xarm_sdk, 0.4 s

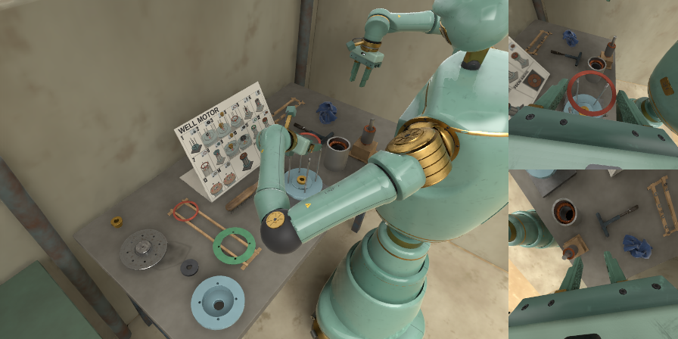R 386 -293 302, 6 16 -98, 95 -32 0, 40. L 380 90 267, -3 -84 -55, -100 3 0, 90. Base. Camera 2 835 952, 44 -56 -70, -79 -61 -1
right.set_servo_cartesian([386.3, -293.2, 301.7, 179.7, -10.0, 71.4])
right.set_gripper_position(309)
left.set_servo_cartesian([380.3, 90.1, 267.2, 180.0, -57.0, -92.0])
left.set_gripper_position(693)
base.move(0.0, 0.0, 0.0)

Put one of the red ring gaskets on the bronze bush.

left.set_servo_cartesian([379.3, 89.3, 256.7, 180.1, -57.0, -91.8])
left.set_gripper_position(675)
